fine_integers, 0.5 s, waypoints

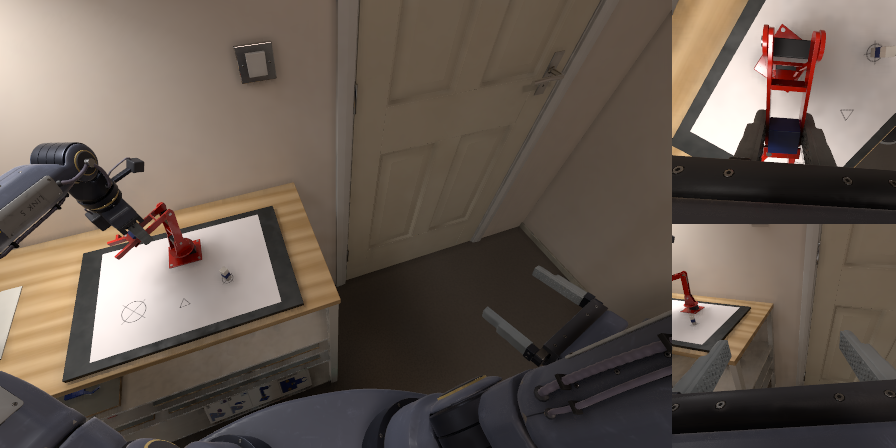R 231 -336 274, 90 39 -19, 41 -91 9, 110. L 563 344 158, 7 -9 -99, -76 -64 1, 32. Base. Camera 47 -13 739, 62 -11 -77, -17 -98 0
23068,-33578,27354,-22114,-5559,-18551,11000,56278,34404,15761,27948,-12992,1553,3195,0,0,0

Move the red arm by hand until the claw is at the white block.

23054,-33569,27361,-22106,-5557,-18564,11000,54537,31769,15766,30876,-4566,1750,2605,5,3,0
